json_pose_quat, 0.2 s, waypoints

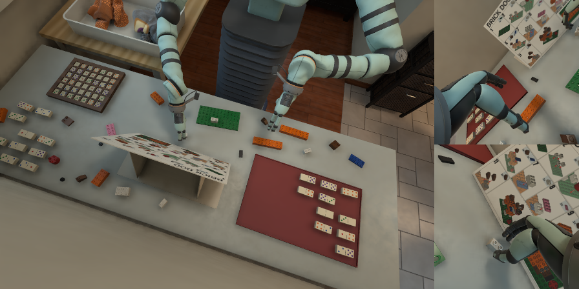R 562 -145 781, -1 -1 -100, 92 40 -1, 32, tips 13 17 104, 17 62 105, 3 61 105. L 435 180 919, 0 0 -100, -100 0 0, 81, tips 13 10 103, 18 -89 104, 3 -90 105. Base. Camera 900 81 1597, -38 -8 -92, -35 93 6
{"right": {"position": [0.562, -0.145, 0.781], "rotation": [0.002, -0.547, -0.837, 0.006], "gripper": 0.032, "thumb": [0.013, 0.017, 0.104], "index": [0.017, 0.062, 0.105], "middle": [0.003, 0.061, 0.105]}, "left": {"position": [0.435, 0.180, 0.919], "rotation": [0.001, 0.707, -0.707, 0.000], "gripper": 0.081, "thumb": [0.013, 0.010, 0.103], "index": [0.018, -0.089, 0.104], "middle": [0.003, -0.090, 0.105]}, "base": [0.000, 0.000, 0.000]}

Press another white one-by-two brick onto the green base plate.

{"right": {"position": [0.562, -0.144, 0.773], "rotation": [0.001, -0.547, -0.837, 0.002], "middle": [0.003, 0.062, 0.105]}}
